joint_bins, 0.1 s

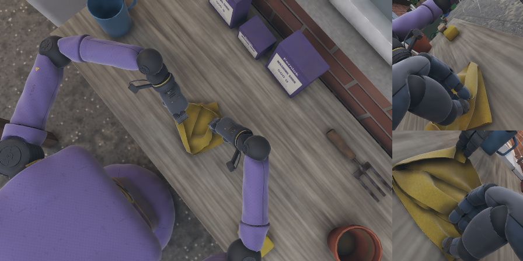R joints 100 20 -76 71 107 -72 -44, 610 -35 16, -1 1 -100, -4 100 1, 22, tips 17 22 105, 26 60 106, 7 60 106. L joints 102 41 -76 97 118 -64 -40, 538 95 61, 0 -18 -98, 4 98 -18, 0, tips 17 -33 105, 26 -46 106, 7 -46 106. Torso joints 177. Camera 472 -88 1041, 8 11 -99, 77 -64 -1

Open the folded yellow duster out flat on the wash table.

128 128 128 128 128 128 128 58 128 130 126 128 129 127 128 130 128 128 128 128 128 128 128 128 0 128 128 128 128 128 128 128 128 128 128
